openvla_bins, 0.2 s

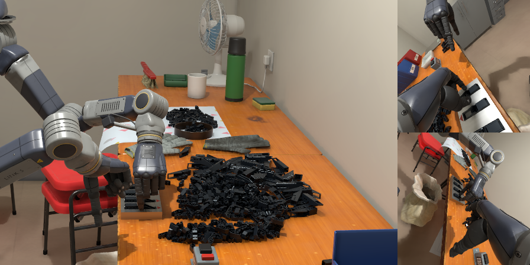R -183 154 1334, 21 92 34, 30 -39 87, 72, tips 15 -12 123, 16 105 124, 6 43 74, -9 40 67, -21 39 59. L -135 164 1515, -5 96 28, -6 -28 96, 9, tips 16 -30 125, 16 -63 126, 7 -44 68, -10 -41 60, -22 -40 54. Base. Camera 1377, 4 -96 -28

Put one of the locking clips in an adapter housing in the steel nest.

128 128 128 128 128 128 191 128 128 128 128 128 128 128 128 128 128 128 128 128 128 128 128 128 128 128 128 128 42 127 129 128 128 126 128 128 129 130 128 128 129 128 129 131 128 128 128
